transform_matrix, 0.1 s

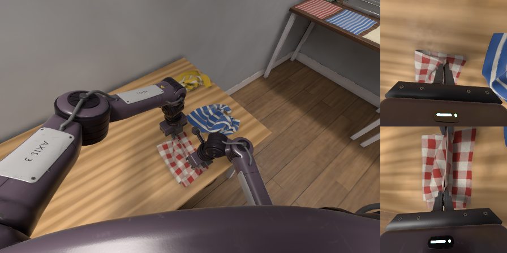R 399 -43 883, 12 36 -92, 54 -81 -25, 3. L 534 24 882, -2 4 -100, 52 -85 -5, 3. Base. Head -6 57. Camera 126 -8 1591, 54 -5 -84, -10 -100 0
right matrix: 0.834 0.538 0.120 0.399 0.468 -0.806 0.363 -0.043 0.292 -0.247 -0.924 0.883; gripper: 0.003
left matrix: 0.853 0.522 -0.025 0.534 0.523 -0.851 0.042 0.024 0.001 -0.049 -0.999 0.882; gripper: 0.003
base: 0.000 0.000 0.000
head: -0.099 0.999

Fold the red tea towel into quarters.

right matrix: 0.834 0.539 0.122 0.406 0.468 -0.806 0.362 -0.055 0.293 -0.245 -0.924 0.863; gripper: 0.006
left matrix: 0.853 0.522 -0.007 0.542 0.522 -0.852 0.018 0.012 0.003 -0.020 -1.000 0.862; gripper: 0.006
